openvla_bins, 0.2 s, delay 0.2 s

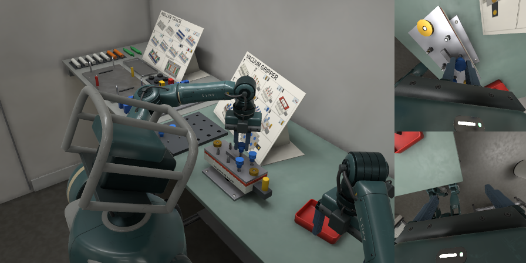R 300 242 766, 1 84 54, 57 44 -69, 110. L 145 47 1202, 1 84 54, 99 8 -14, 23. Base. Camera 821, -1 -84 -54

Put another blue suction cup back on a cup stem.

128 128 128 128 128 128 255 128 130 129 128 128 128 31 128 128 128
